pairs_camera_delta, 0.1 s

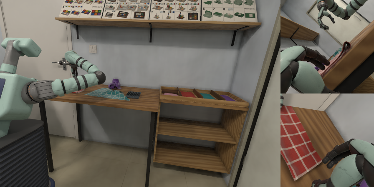R -545 -135 1146, -7 95 30, -20 -31 93, 34, tips 13 16 105, 17 63 105, 4 63 105. L -846 -33 1310, 66 75 10, -74 61 28, 62, tips 13 -2 105, 17 -76 105, 3 -76 105. Base. Camera 1158, 6 -96 -27

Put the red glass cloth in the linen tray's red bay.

R: grip=-1 thumb thumb_x=+0 thumb_y=+0 thumb_z=+0 index index_x=+0 index_y=+0 index_z=+0 middle middle_x=+0 middle_y=+1 middle_z=+1 | L: position x=+0 y=+2 z=+1 rotation rx=-0.6 ry=+0.0 rz=+0.1 grip=+1 thumb thumb_x=+0 thumb_y=+0 thumb_z=+0 index index_x=+0 index_y=+0 index_z=+0 middle middle_x=+0 middle_y=+0 middle_z=+0 | base forward=+0 left=+0 turn_left=+0.0
